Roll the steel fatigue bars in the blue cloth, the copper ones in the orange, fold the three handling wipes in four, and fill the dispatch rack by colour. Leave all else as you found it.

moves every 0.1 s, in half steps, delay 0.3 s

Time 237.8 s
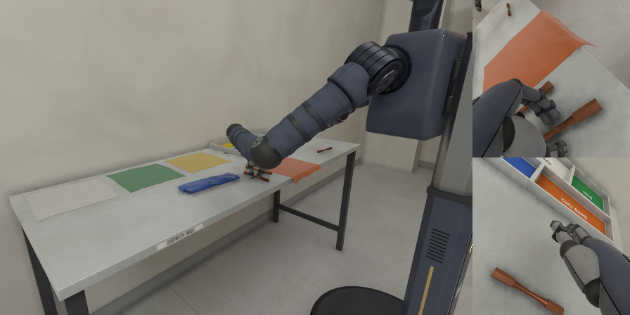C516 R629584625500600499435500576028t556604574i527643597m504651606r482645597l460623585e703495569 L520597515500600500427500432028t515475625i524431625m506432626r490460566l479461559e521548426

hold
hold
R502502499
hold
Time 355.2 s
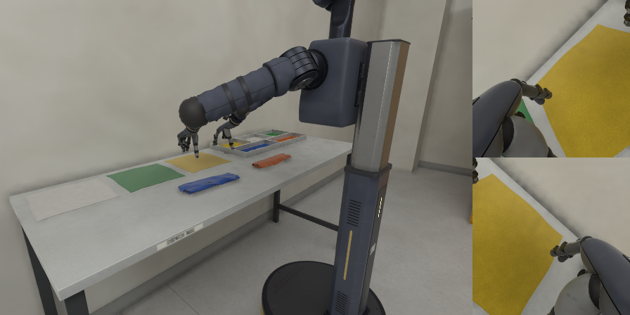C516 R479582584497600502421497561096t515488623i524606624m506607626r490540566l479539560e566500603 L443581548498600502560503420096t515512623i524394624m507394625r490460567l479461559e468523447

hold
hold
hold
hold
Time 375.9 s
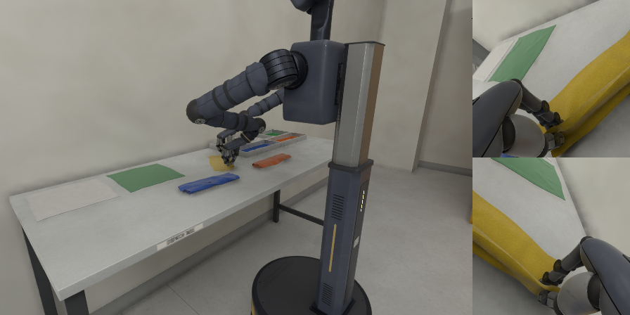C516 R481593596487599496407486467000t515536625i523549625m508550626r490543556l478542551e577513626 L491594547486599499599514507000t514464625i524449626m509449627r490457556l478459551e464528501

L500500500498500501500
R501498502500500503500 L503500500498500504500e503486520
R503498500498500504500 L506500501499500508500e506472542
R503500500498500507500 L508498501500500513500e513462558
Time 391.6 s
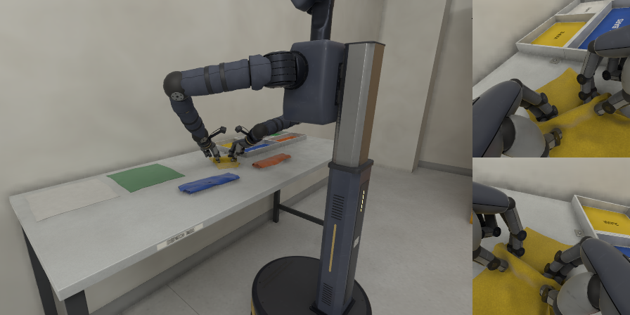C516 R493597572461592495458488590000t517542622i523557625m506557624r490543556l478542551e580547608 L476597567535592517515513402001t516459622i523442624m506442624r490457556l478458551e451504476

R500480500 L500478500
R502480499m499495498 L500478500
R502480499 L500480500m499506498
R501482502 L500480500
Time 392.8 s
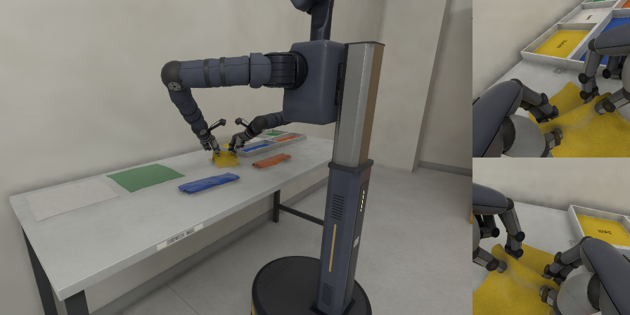C516 R493588572461592494458488590000t517541623i523556625m506555624r490543556l478542551e578544610 L476589566535592517516512402001t516459622i523443625m506443624r490457556l478458551e450496475

R501480502 L501480502
R502468503501498502500e496484511 L501468502503498500500
R502462503t499513495i498491497 L501462502i499507497
R502458503503498500500 L502458503503498500500
R502458506503498500500m500494498 L502458503
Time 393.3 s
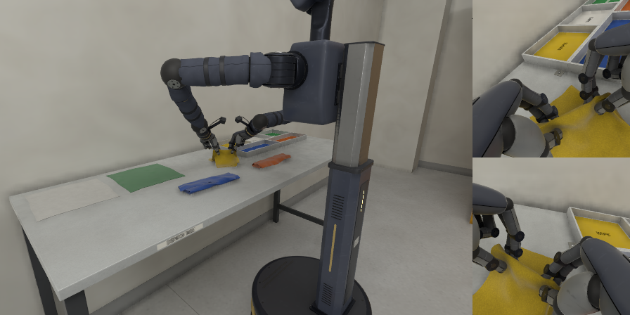C516 R493585572461592494458488590000t517541623i524556625m506555624r490543556l478542551e578543610 L476586567535592517516513402001t516459622i523443625m506443624r490457556l478458551e450494475

R502458506503496500500 L502460503501496502500
R502460506503496500500e495480514 L504462505503496500500
R503464510504496502500e499478516 L505464506504496499500
R503466515504496502500m499494497e506478518 L504464509506496501500i499507498
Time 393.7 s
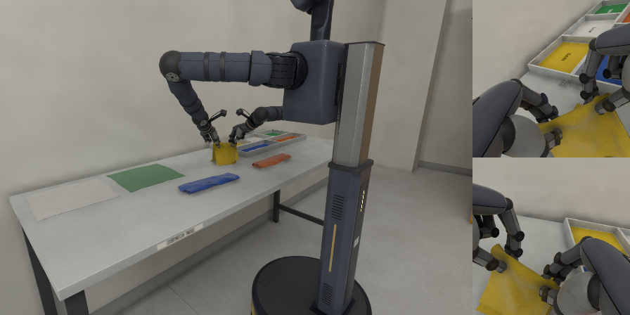C516 R494576573460592495457486589000t517541623i523556626m506555624r490543556l478542551e578540613 L476577567534592520517514403001t516459622i523443625m506443624r490457556l478458551e450489473

R504466522504492502500 L505464516506494501500
R504466529505490504500 L505466524507490502500e500506493
R505468536508488504500 L507468527507488502500e498516491
R505468541509488506500 L508470531508488501500e498526494
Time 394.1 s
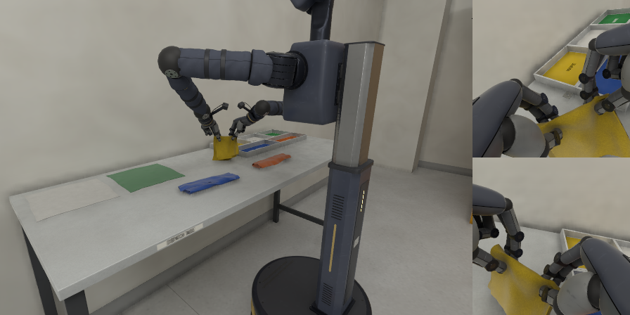C516 R494569576460591496454483587000t517541623i523556626m506555624r490543556l478542551e578535616 L477569569533591524521518404001t516459622i523442625m506443624r490457556l478458551e450486470

R505472544509488506500 L508472534510488503500e498534501
R504476546506486505500 L507476537510486503500m500507497
R504480549506486505500 L507480540510486503500
R506486548506488505500 L507486540510488503500
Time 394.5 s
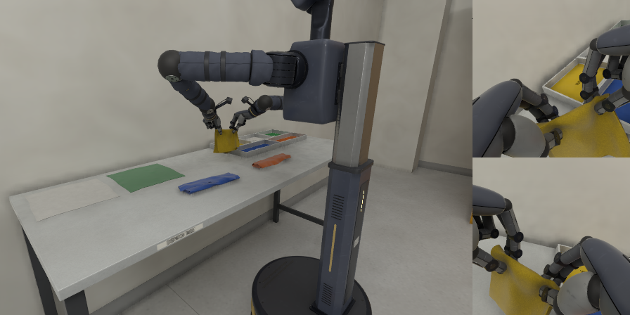C516 R495561584457590498447476581000t517541623i523556626m506554624r490543556l478542551e584529622 L478562576529590532529523407001t516459622i523443625m506443624r490457556l478458551e450489469

R506492548506490505500 L509492538510490503500
R506496548505490506500e547478517 L509496538508490504500i499508497e503528530
R507498550505490506500e551478515 L509498543508490504500
R509500556505490506500e553480511 L510498547507490502500
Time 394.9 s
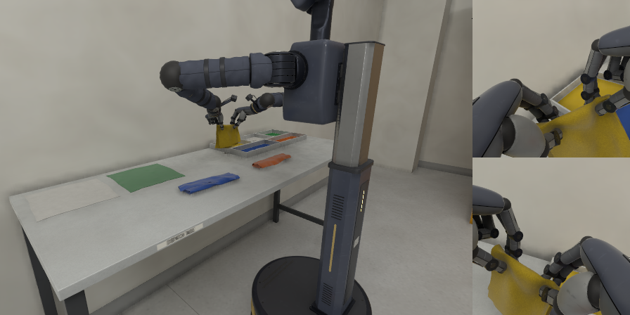C516 R496558594454589498440470574000t517541623i523556626m506554624r490543556l478542551e594523628 L480558585524588540537530412001t516459622i523443625m506443624r490457556l478458551e450497472

R508500558505490506500e552480509 L512498550507490502500
R510500560505492506500 L514500552506490505500
R508500561506492505500 L513500555506490505500
R509500563505490504500 L512498556507490502500
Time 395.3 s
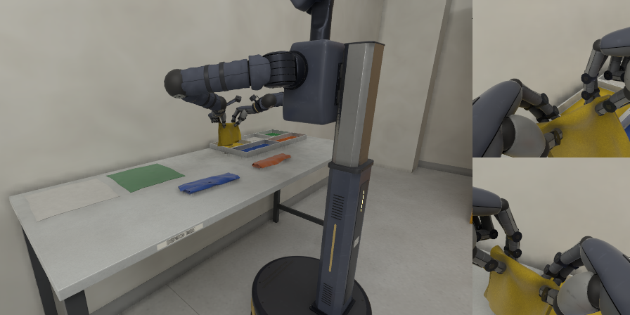C516 R497557606450586498436465569000t517541623i523556626m506554624r490543556l478542551e605519631 L481557595519587546542536416001t516459622i524443625m506443625r490457556l478458551e451502480

R509500563504490505500 L513498558507490502500
R509500563505492506500 L514500557506490505500e520518555
R509500563505492506500 L513500555506490505500e523516555
R508498561504492505500 L512500553505492504500e524518549
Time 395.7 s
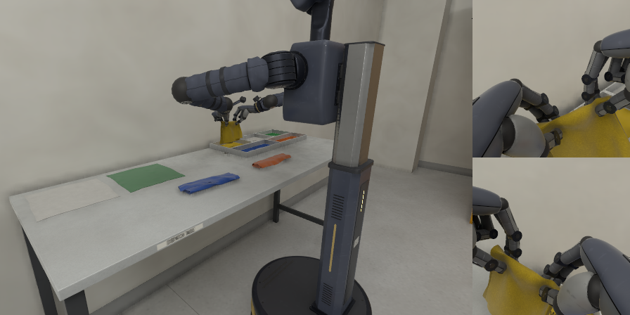C516 R499557619447585498433460562000t517541623i523556626m506554624r490543556l478542551e615515633 L484557607513585551547540422001t516459622i524443625m506443625r490457556l478458551e454508491

R508498558504492505500 L512502553505492504500e527518550
R508498554504492505500 L512500550505492504500e527514547
R508498551504494505500 L512498546505492504500e526512543
R507500547504494505500 L509498543505494504500e526512538
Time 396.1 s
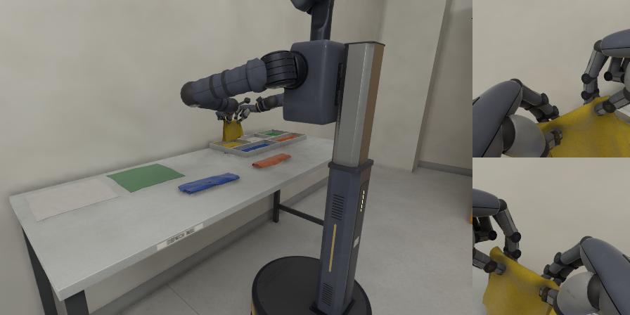C516 R500557632444583497431455557000t517541623i523556626m506554624r490543556l478542551e621512633 L486557620507583555551545426001t516459622i524443625m506443625r490457556l478458551e459512503

R505500541504494502500 L509500536504494502500e524512532
R505500536504496502500 L507500532504494502500e521508529
R503500525 L504498522
R503500510501498502500
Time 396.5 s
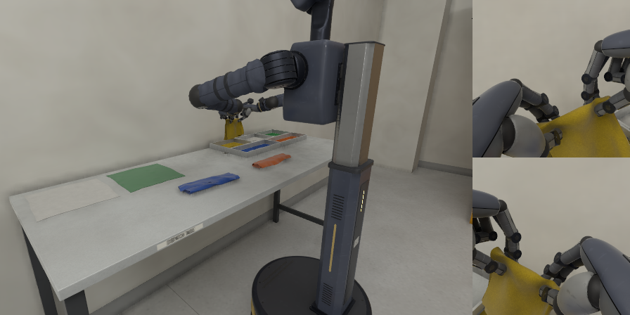C516 R502557643441581496430452552000t517541623i523556626m506554624r490543556l478542551e625510632 L489557630502581558553548431001t516459622i524443625m506443625r490457556l478458551e465515512

L500498500
R500500497500500500500
hold
R500500500
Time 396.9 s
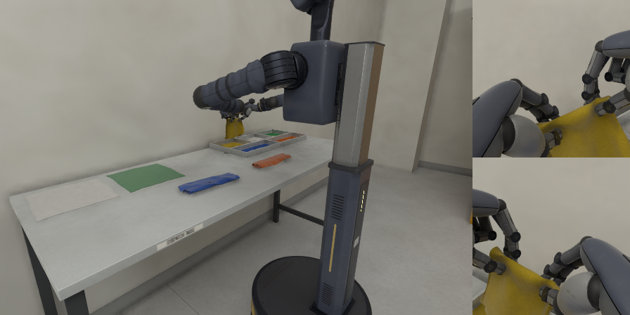C516 R502557648441580496429450550000t517541623i523556626m506554624r490543556l478542551e625510632 L489557634500581559554550432001t516459622i524443625m506443625r490457556l478458551e468516517

hold
hold
hold
R502500499 L502500499
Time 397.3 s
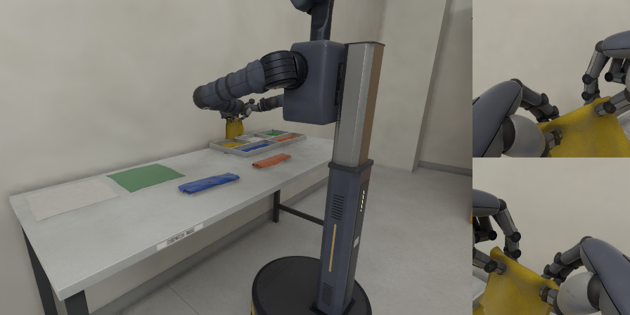C516 R502557648441580496429450550000t517541623i523556626m506554624r490543556l478542551e625510632 L489557634500581559554550432001t516459622i524443625m506443625r490457556l478458551e468516517

R508500491498500497500 L508500491499500498500
R518498484496500495500 L518500484496500498500
R526498478495500494500 L525498477494500495500
R530500473495500494500 L528498474494500495500
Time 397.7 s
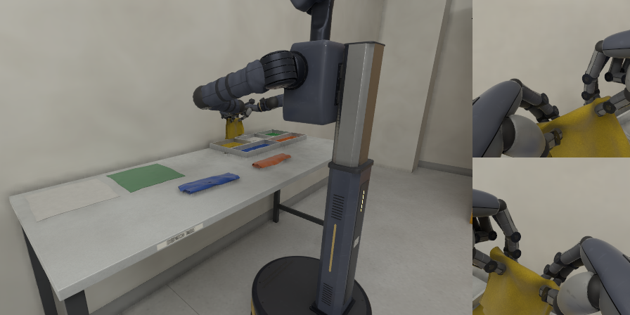C516 R502557647441581496429450550000t517541623i523556626m506554624r490543556l478542551e625510632 L490557633500581559554550432001t516459622i524443625m506443625r490457556l478458551e468516517

R530498473495500494500 L530500473494500495500
R531500472494500492500 L530502473492500493500e495492496
R531500472493500490500 L530500470490500493500e496486501
R531500472493500490500 L530498470491500494500e496492498
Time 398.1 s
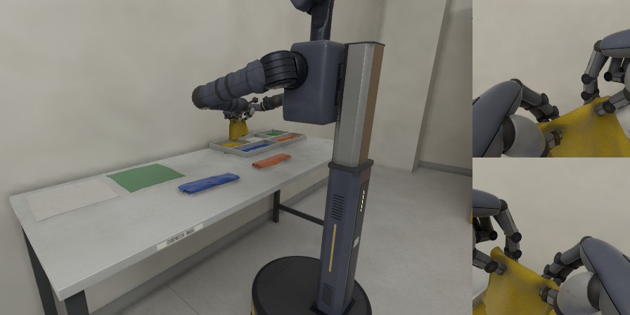C516 R508557642445583493427455552000t517541623i523556626m506554624r490543556l478542551e629507632 L495557628503583556556545430001t516459622i524443625m506443625r490457556l478458551e467516516

R530500473494500492500 L531500472492500493500e498498497
R528502474494498492500 L528502474492500493500e499498498
R527504475494498492500 L528506474492500493500e499500498
R527508475494500492500 L527508475491500494500
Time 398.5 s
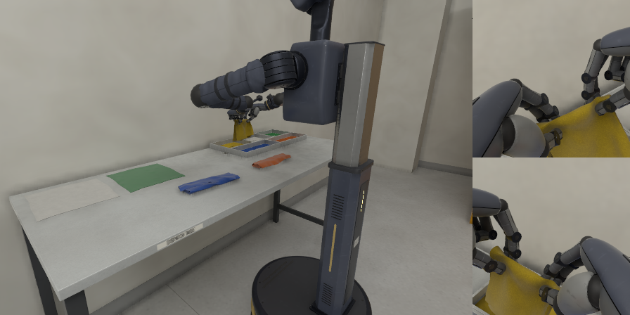C516 R515557636450586489424463554000t517541623i523556626m506554624r490543556l478542551e634502632 L502557622507586551558538428001t516459622i524443625m506443625r490457556l478458551e466515515

R527514475494500492500 L527514475491500494500
R525516477496500491500 L525518477494500495500
R520520480496500491500e504492499 L520522480494500495500
R513522488495500494500e498494501 L513520488494500495500
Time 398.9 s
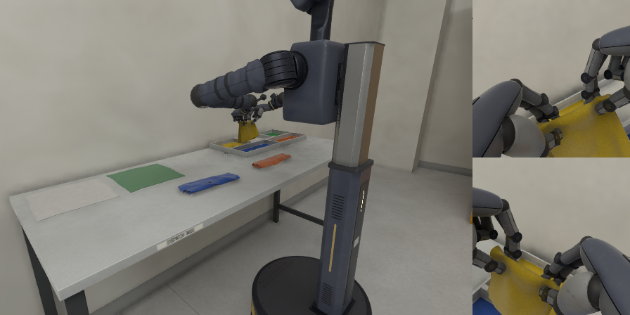C516 R521559630455588485422470555000t517541623i523556626m506554624r490543556l478542551e638500631 L508559617511588545560531426001t516459622i524443625m506443625r490457556l478458551e466515515

R504522495495500494500 L505522496494500495500
R498524501495500494500 L498522501494500495500
R496524505495500494500 L495522504494500495500e501498502
R494526505495500494500 L492524506495500496500
